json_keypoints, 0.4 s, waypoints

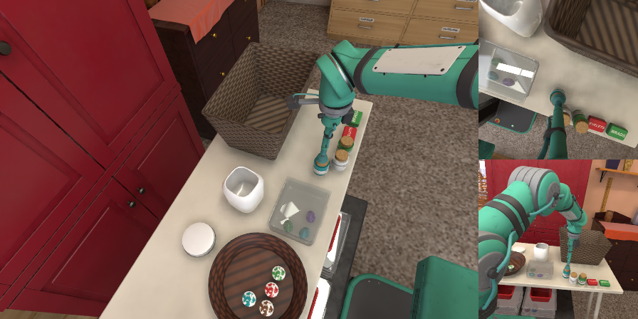R 330 490 60, 0 0 -100, 86 52 0, 0. Camera -109 444 714, 44 34 -83, 44 -89 -13
{"arm": {"points": [329.9, 490.2, 179.9, 321.5, 484.8, 59.9, 338.6, 495.1, 59.9]}}

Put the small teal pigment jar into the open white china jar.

{"arm": {"points": [318.3, 498.8, 283.7, 309.8, 493.1, 163.8, 326.6, 503.9, 163.7]}}
